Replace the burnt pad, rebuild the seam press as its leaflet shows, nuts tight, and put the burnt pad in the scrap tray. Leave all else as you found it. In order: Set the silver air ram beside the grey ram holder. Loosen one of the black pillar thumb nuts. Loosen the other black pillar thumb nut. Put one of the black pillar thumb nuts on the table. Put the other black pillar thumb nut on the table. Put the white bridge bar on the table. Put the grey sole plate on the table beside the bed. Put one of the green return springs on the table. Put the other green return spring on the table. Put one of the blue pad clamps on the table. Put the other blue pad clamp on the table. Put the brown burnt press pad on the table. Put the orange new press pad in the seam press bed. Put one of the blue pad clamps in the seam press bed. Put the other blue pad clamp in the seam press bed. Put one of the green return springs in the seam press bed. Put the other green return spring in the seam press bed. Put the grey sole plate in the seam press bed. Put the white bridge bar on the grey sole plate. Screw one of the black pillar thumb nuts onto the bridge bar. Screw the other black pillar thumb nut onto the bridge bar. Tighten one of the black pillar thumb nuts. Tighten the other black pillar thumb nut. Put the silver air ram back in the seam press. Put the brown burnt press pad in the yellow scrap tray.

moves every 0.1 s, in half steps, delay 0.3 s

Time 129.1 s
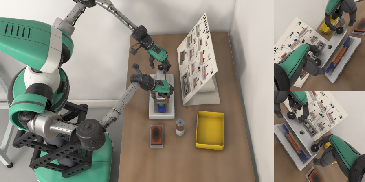C551 R503819497499600501593500538051t515514624i524579625m506581625r490540566l478539560e436766414 L504819540500600501411499546052t515487624i524419626m506421625r490459566l479461560e419746602

R492498453i502488500m501493499 L465494463
R510500441m501487498 L465498448
R518498441i499498500m500486498 L465498444i502507500
R525498468i497493500m500489498 L494498459i501508499m501508499
R527496511i497492500m500496500 L526500480m502514498
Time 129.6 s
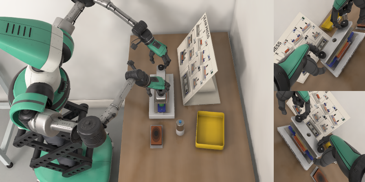C551 R498819499500600501593499538056t515514624i524581625m506589626r490540566l478539560e436765413 L502819546500600500411500546056t515487624i522414626m506418626r490459566l479461560e415748607

R506498559i499498500m500503501 L544500526i499500500m502515498
R480502581i500501500 L544502568m501503499
R463502553m500504500 L514502566i500498500m500498500
R461500508i501502500m500502500 L479500534i500499500m500496501
R481500466 L465496491
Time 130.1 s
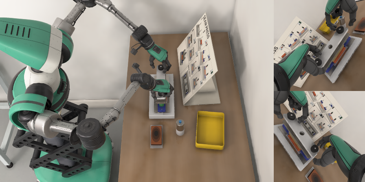C551 R503819497500600501593500538048t515514624i523578626m507576625r490540566l478539560e436766415 L504818540500600501411499546049t515487624i524422625m506423625r490459566l479461560e419746602

R503498448 L466496461
R516500437 L465500446i501503500
R518500437m498492499 L465502444i502508500
R523498468i498495500m499494499 L490500461i501510500
R527498511i498492500m500498500 L520502482i500504500m502508499
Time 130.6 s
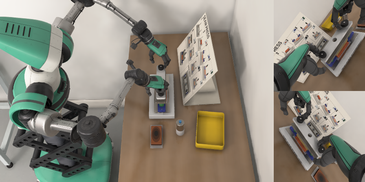C551 R498819500500600501592499538054t515514624i524580625m508587626r490540566l478539560e436765414 L502819547500600500411500546055t515486624i522413625m507420625r490459566l479461560e415748607

R507498557i499497500m500501500 L535500507i499500500m501507499
R481500577i500499500e519486552 L532500523i500498500m500502500
R465498551i500501500 L516498520m500499500
R463498507
R481498468 Lm500499500
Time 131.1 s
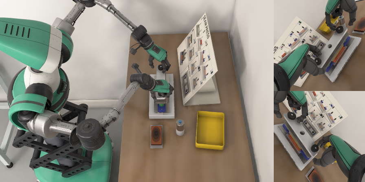C551 R503819497499600501593500538050t515514624i523579626m506579625r490540566l478539560e436767415 L503819539500600501411499546050t515487624i524422625m506421625r490459566l479461560e419746602

R503498450
R518502439
R522502440m498490499
R527502466i498493500m499491499
R529500509i498490500m500498500
